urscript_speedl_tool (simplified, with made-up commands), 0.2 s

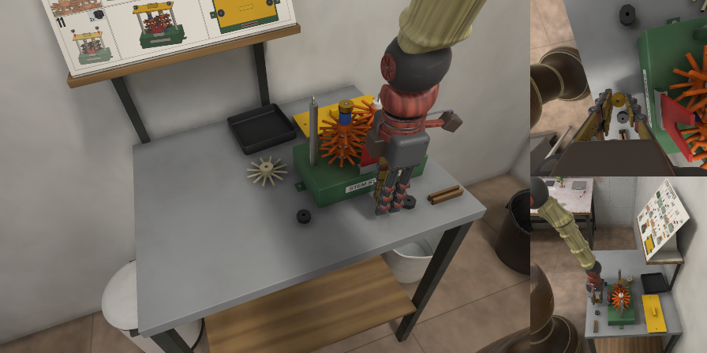R 176 494 411, 0 100 1, -16 -1 99, 26. Base. Camera 545, -8 71 70, 99 11 0

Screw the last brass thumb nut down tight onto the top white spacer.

speedl(in_tool([-0.001, 0.001, -0.004, 0.00, 0.00, 0.00]), a=5)
rq_move(221)
set_base([0.000, 0.000, 0.00])
